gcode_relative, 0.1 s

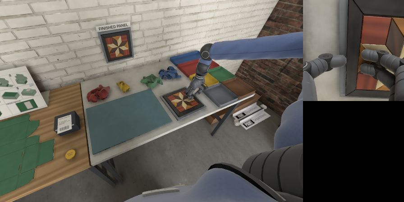R 682 -552 828, 0 0 -100, -15 99 0, 27, tips 0 -25 159, 15 24 160, -15 24 160. Camera 131 -34 1536, 63 -21 -74, -31 -95 0

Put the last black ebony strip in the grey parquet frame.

G91 G1 X0.0 Y-0.3 Z4.6 A0.0 B0.0 C0.0 S27.4
